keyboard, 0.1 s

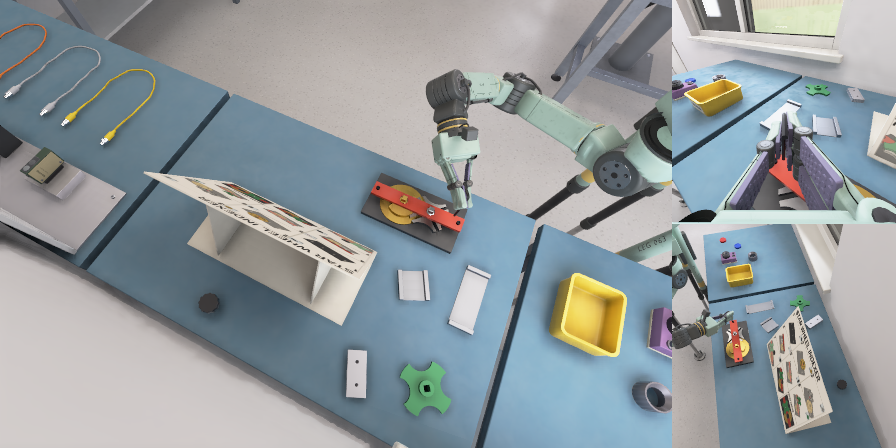R 287 642 339, 14 36 -92, -99 1 -15, 4. Base. Camera 776, 2 92 40, 100 -2 0

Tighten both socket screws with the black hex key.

> a12 r1 w6 e2 x4
